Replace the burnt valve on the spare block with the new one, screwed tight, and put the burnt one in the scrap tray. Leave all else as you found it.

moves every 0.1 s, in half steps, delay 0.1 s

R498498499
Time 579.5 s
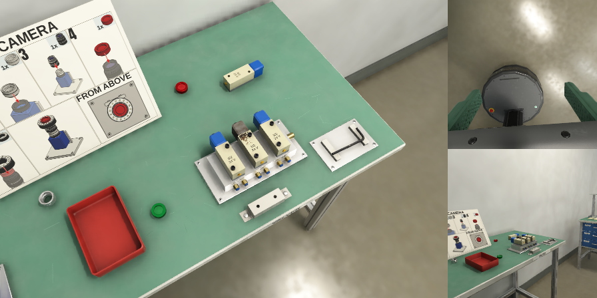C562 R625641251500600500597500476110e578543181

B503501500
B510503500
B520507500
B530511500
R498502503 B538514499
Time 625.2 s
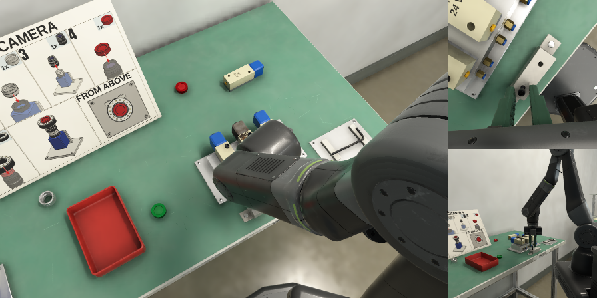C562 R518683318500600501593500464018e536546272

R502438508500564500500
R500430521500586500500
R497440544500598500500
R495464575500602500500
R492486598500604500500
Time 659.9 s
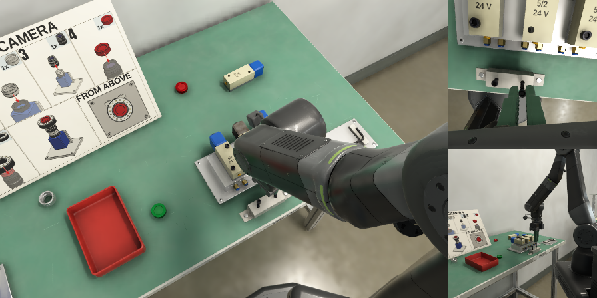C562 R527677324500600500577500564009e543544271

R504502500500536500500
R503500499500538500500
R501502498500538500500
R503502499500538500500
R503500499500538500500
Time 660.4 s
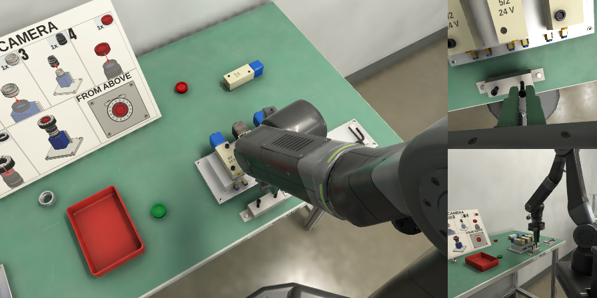C562 R527678324500600500594500534009e542544272

R503500499500536500500
R503500499500536500500
R502502501499538502500
R502504501499538502500
R504506497500536500500
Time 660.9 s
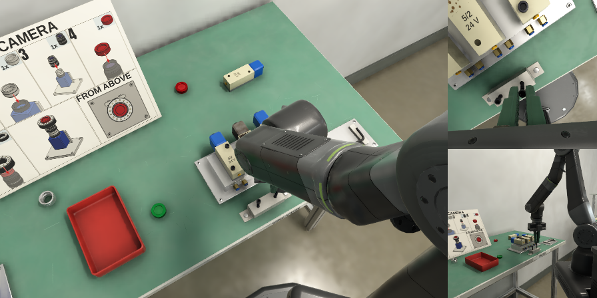C562 R528678324500600500600500498009e542544272

R503508495501536498500
R500508496500538500500
R500510496500538500500
R502510496500536500500
R499508497500536500500
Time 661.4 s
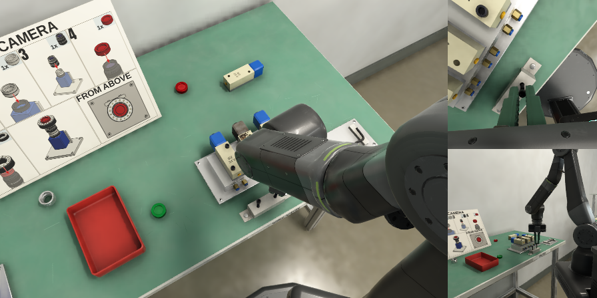C562 R528681323500600500593500463009e541545274

R499508497500538500500
R499508497500538500500
R499506497502526501500
R501502498502510501500
R501500498
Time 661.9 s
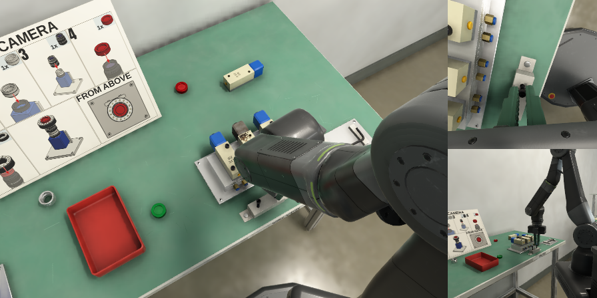C562 R527683323500600500576500435009e539546275

hold
R500500500500500500515
R500500500500500500509
hold
hold
hold
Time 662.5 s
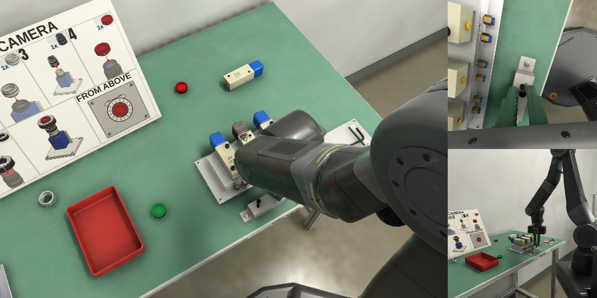C562 R527683323500600500575500434018e539546275

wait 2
R503496499
R503490499
R503470499500488500500
R503444499500466500507
R495430518500440500500
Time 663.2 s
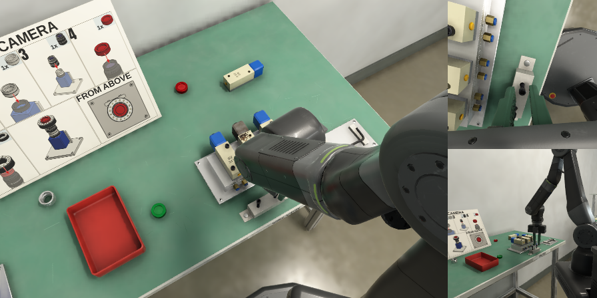C562 R527680323500600500578500437018e541545273

R482430545500420500518
R469452570498414499500
R458480584498416499510
R456500588500422500500
R464510583500430500500
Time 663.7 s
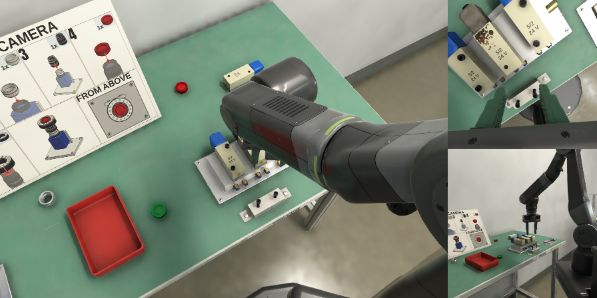C562 R521666337500600500600500503044e542544272

R477518558500442500500
R488528530502456501500
R497524510502474501500
hold
hold
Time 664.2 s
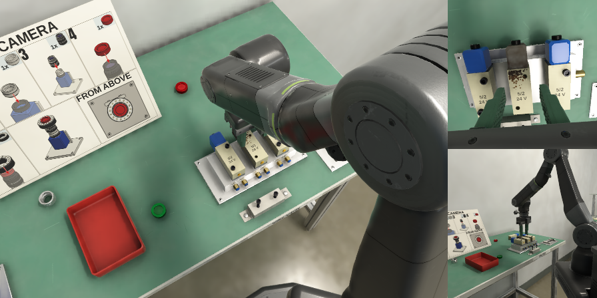C562 R515671350500600500587500550044e535550285

hold
hold
R496510498
R495522497
R496530495
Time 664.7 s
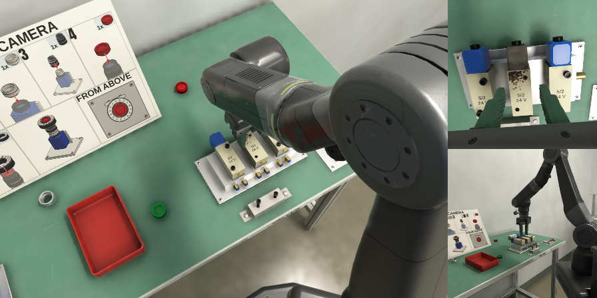C562 R514672350500600500587500550044e535551286

R497530496
R499524497
R501518498
hold
hold
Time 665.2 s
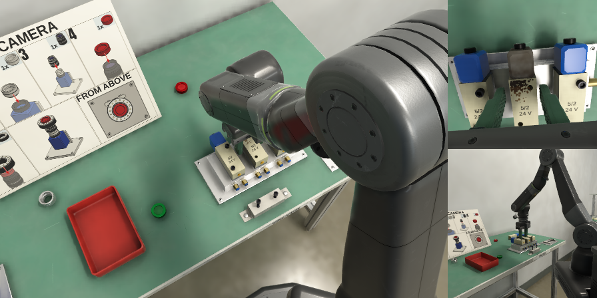C562 R513680350500600500587500550044e532553290

R500498500501500503460
R500498500501500503460
R501498498500500500460
hold
R501500498500500500466
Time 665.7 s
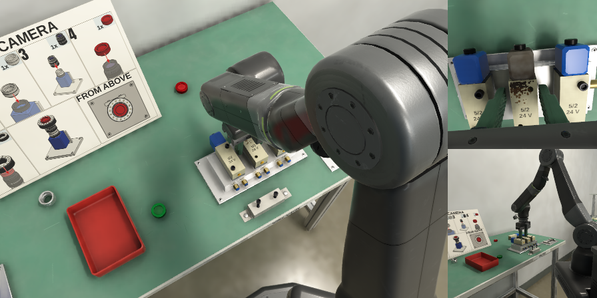C562 R513680350500600500587500550034e532553290

R499500497
hold
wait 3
R498468495
R496436491
R484416480
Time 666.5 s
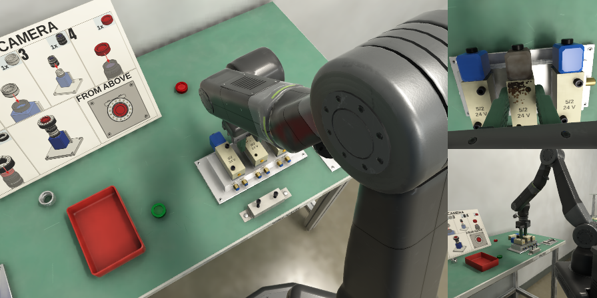C562 R513676350500600500587500550031e533552288

R467420468
R440452451
R417486436
R410500432500498500500
R410500430
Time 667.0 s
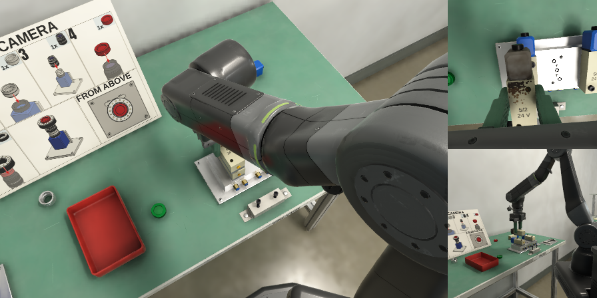C562 R498663338500600500587499550031e534547275

R411498429
R410498428
R408502427
R408504427499498502500
R410502428
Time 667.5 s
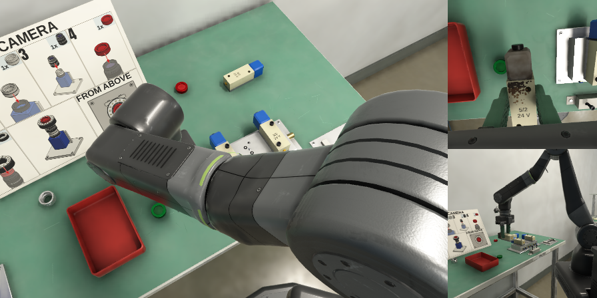C562 R472663318500600501586499551031e526547267

R410500430
R409502432
R410508435
R430528445
R453544461
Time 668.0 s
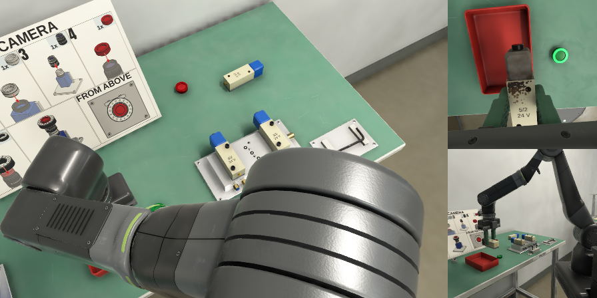C562 R448665299500600501586500551031e514551261

R475548479499498502500
R488540493
R498522499
hold
R502498501
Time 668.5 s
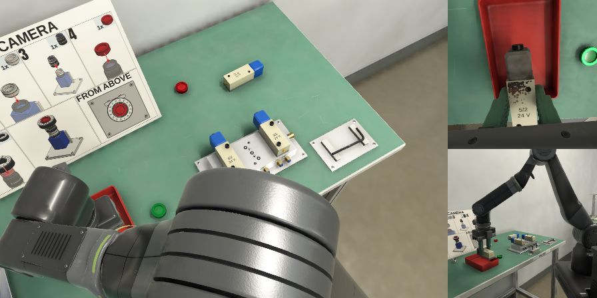C562 R442675295500600500585500552031e504556261

hold
hold
hold
R497504514500502500500
R489510528
R484516537
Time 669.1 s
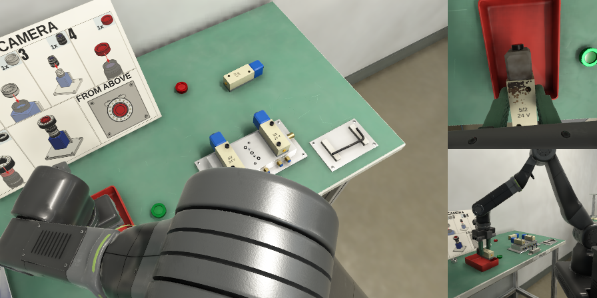C562 R442676296500600500586500552031e504557261

R483520539
R492532527500502500500
R500540512
R503534504
R502524501
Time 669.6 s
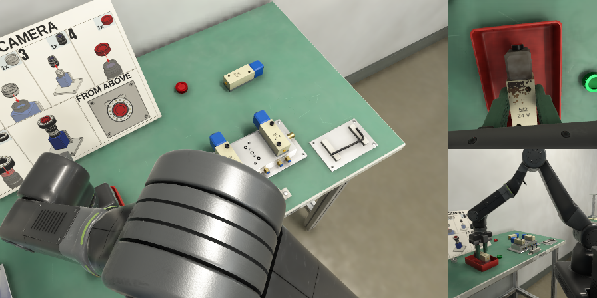C562 R438684304500600500586500551031e497563267

R502516501
R502512501
R502506501
hold
hold
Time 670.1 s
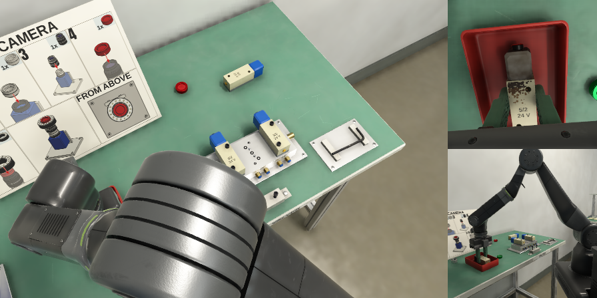C562 R438688304500600500586500551031e494565268

R502498501
hold
hold
hold
R503500499500500500516
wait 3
R500498500
hold
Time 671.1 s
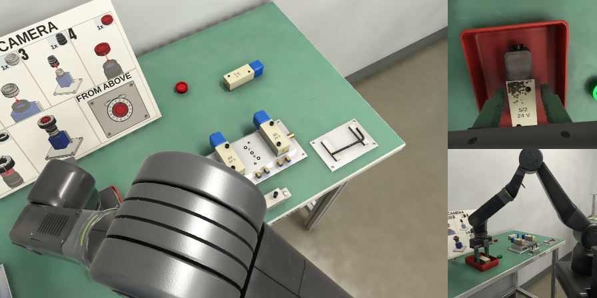C562 R439689304500600500586500551047e494565268

R502496501
R502490501
R500474500
R500450500
R505426503500502500500
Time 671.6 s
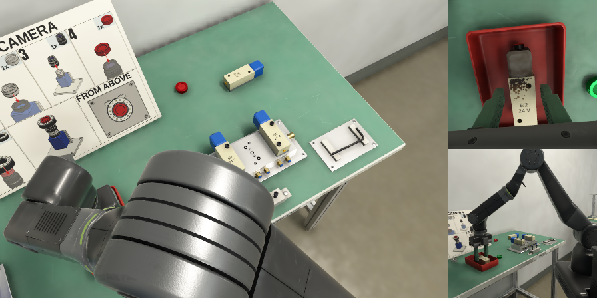C562 R438684304500600500586500551047e495564267

R513402514500506500500
R527408533500514500500
R548446563500528500500
R563482585500536500504
R564496595500540500500
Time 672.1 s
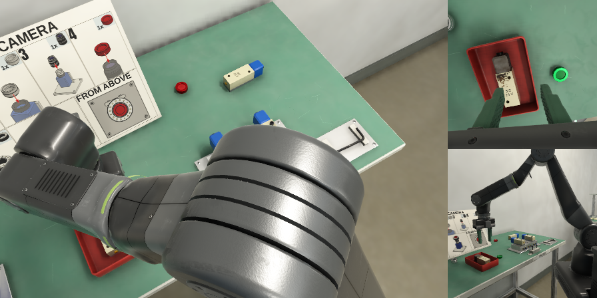C562 R446665314500600500593500536047e508556267

R563498596500542500500
R567502598501542498500
R570502598501540498497
R571500598500540500500
R571500598500542500500
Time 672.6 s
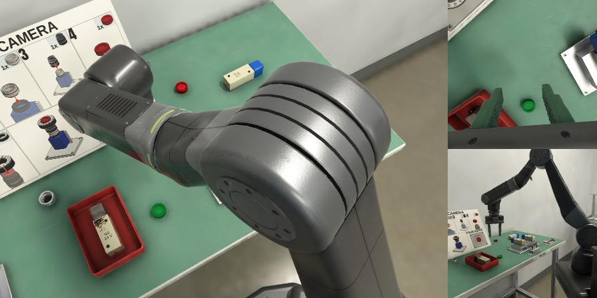C562 R464665342500600500600500498051e513556280

R568500597501542498508
R567498594503540499500
R568500592502540501500
R570502593500540500500
R572500594501540498500
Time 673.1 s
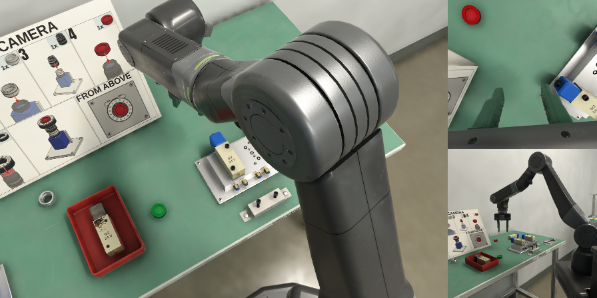C562 R483666369500600499591500459049e519561295

R570498593503540499500
R569496590502542501500
R568498592500542500500
R573500595501540498500
R571510587501536498500
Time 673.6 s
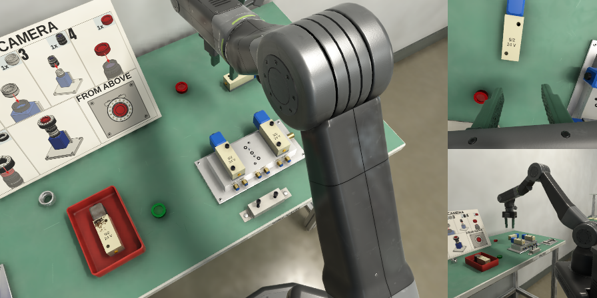C562 R502666395500600499568499427049e525570311

R556530565502530501500
R532546541502520501500
R514546517
R504532502
R500514496
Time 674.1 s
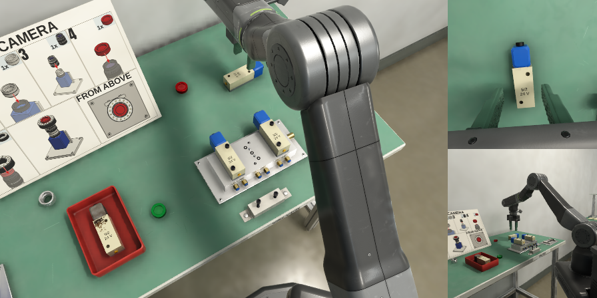C562 R512675409500600499553500415049e528581324

hold
hold
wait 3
R500496496
hold
hold
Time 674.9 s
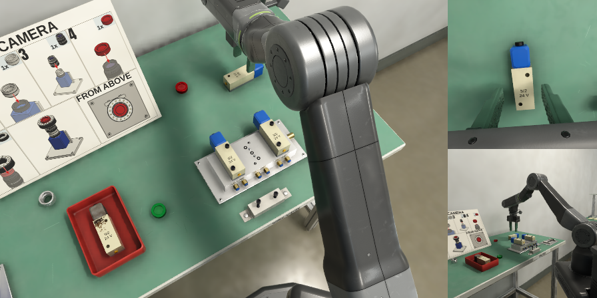C562 R512676408500600500553500415049e528581324

hold
R499512497
R497524496
R498534495
R500536496
R499532497
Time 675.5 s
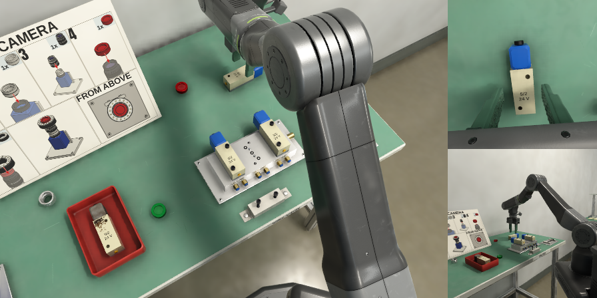C562 R511681408500600500553500415049e527583325

R499528497
R501522498
R501514498
R501506498
hold
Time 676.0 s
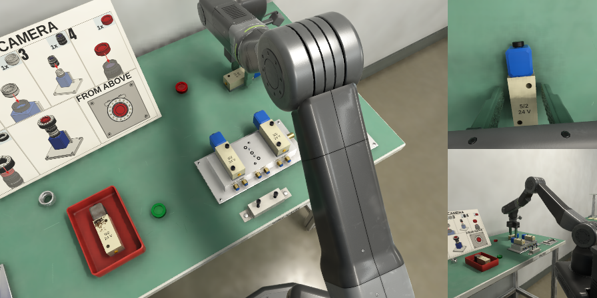C562 R511689408500600500553500415049e526586327

hold
R501498498500500500460
R501498498500500500460
R501498498500500500460
hold
R502498496500500500465
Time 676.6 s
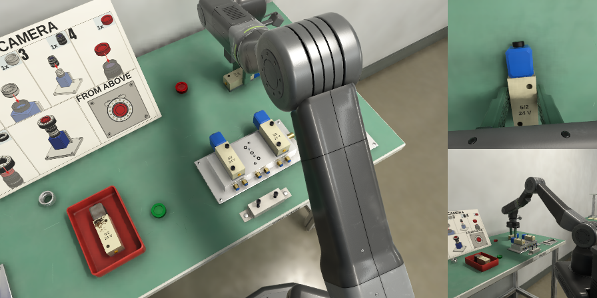C562 R511689408500600500553500415031e526586328

hold
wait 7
R502468496
R500434496
R502402496
R502392492500496500500
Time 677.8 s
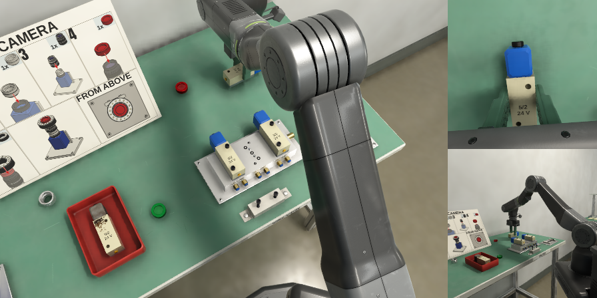C562 R511683407500600500553500415031e527583325

R502406467500476500500
R502434435500452500500
R504464409500432500500
R508484395500420500500
R509494388500416500500
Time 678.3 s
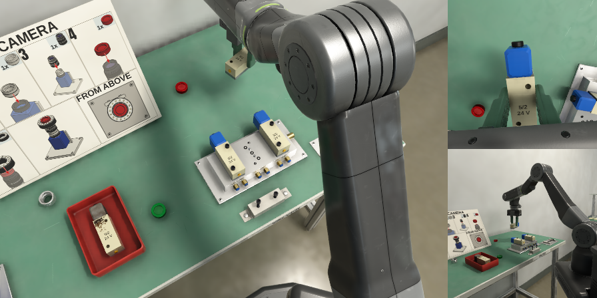C562 R511662395500600500578500438031e530567311

R509496388500416500500
R506496389500416500500
R505496391500416500500
R507502392498416499500
R506514401498422499500
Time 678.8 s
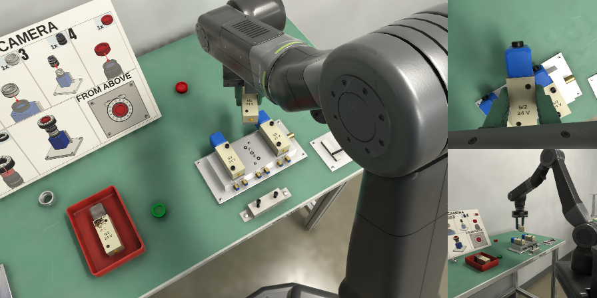C562 R513662364500600501599500514031e535552290

R502540437500452500500
R500562475500482500500
R500558496
R501540498
R501518498
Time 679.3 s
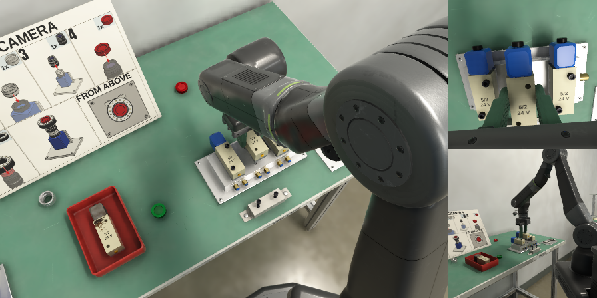C562 R513674350500600500586500550031e534551286

hold
R504498497
hold
hold
R502500496
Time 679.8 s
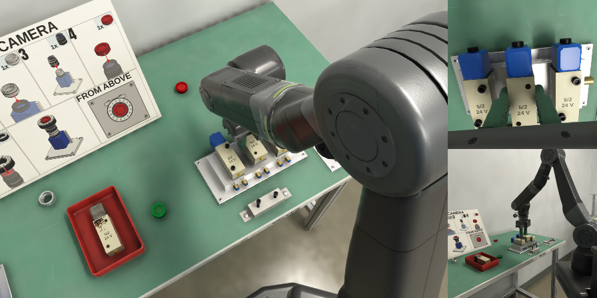C562 R514677350500600500587500550031e533552288

R503502495
R504502493
R506502494
R504502497
R501502498
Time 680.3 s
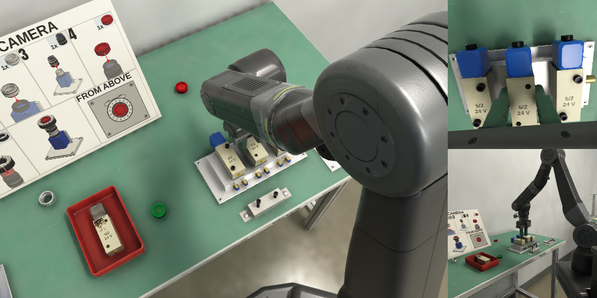C562 R514678349500600500587500550031e533552288

R501502498
R502504496
R501504498
R501506498
R500508496
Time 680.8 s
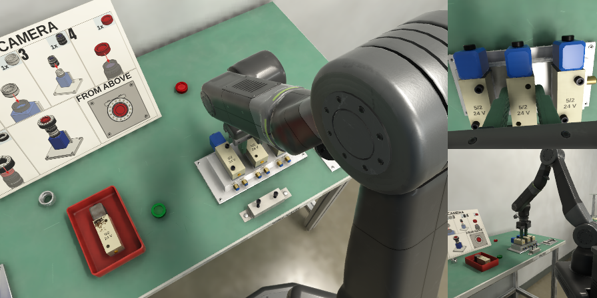C562 R514679349500600500587500550031e533552289

R501494498
hold
hold
hold
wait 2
R502498496
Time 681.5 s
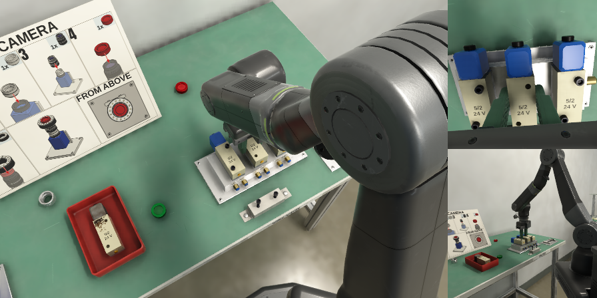C562 R514679349500600500587500550031e533552289

R502496496
R502494496
hold
hold
R503502499
R501504498
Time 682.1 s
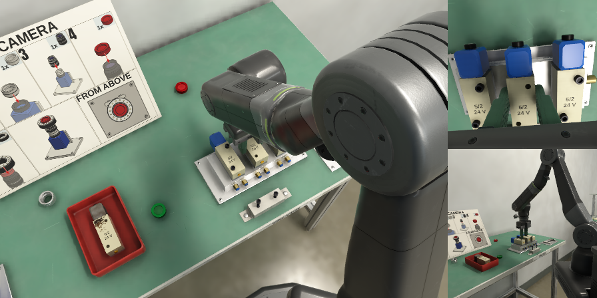C562 R514678349500600500587500550031e533552288

R501506498
R502506496
R501496498
R502492496
hold
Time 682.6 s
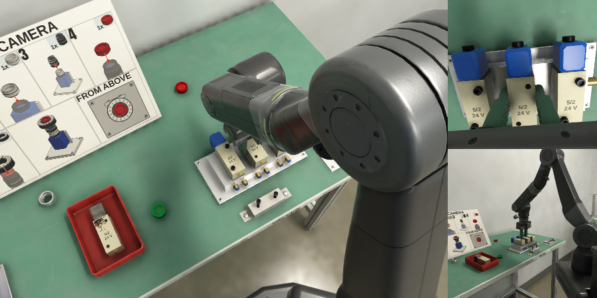C562 R514679350500600500587500550031e533553289

hold
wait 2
R501496498500498500500
R501494498
hold
R503496499499500502500
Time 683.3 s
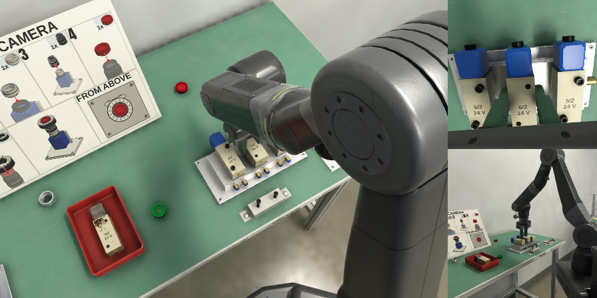C562 R514678349500600500586500551031e533552288

hold
R503498499500500500500
R501498498
R501500498
R501502498
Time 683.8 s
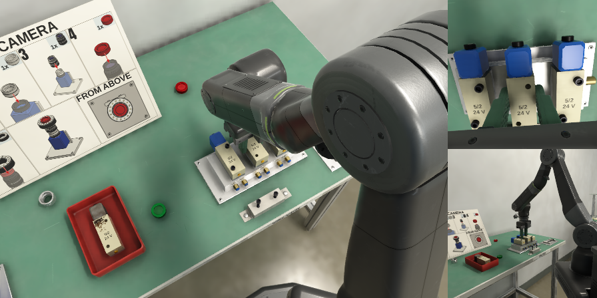C562 R514678349500600499586500551031e533552289

R501504498
R502504496
hold
R502500496
R502502496
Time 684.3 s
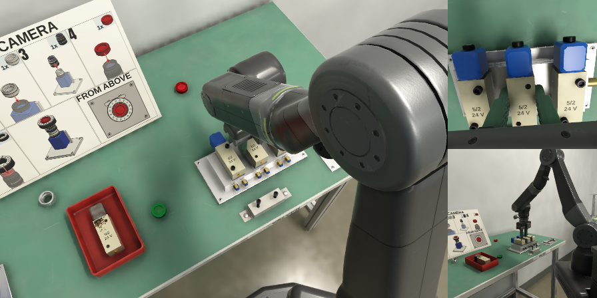C562 R514679350500600500586500551031e533553289

R502504496
R502504496
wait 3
R501504498
hold
R504504497
R505504496
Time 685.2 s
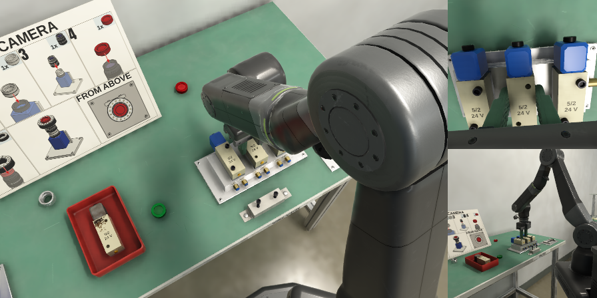C562 R514680350500600500586500551031e532553290

R503504495
R500504496
hold
R501502494
R500504496
R497504496
R498504499
hold
R500504500
